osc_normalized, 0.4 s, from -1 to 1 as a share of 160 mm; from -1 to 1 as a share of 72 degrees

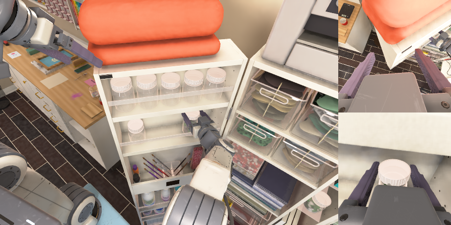R 781 87 109, 56 78 -28, 81 -58 0, 60. L 481 230 428, 60 13 -79, 36 -93 12, 80. Camera 301 -180 680, 54 43 -73, 64 -77 2

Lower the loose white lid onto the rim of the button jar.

[-0.008, -0.014, -0.025, 0.014, -0.010, 0.000, -0.35, 0.000, 0.000, 0.000, 0.000, 0.000, 0.000, -1.00]
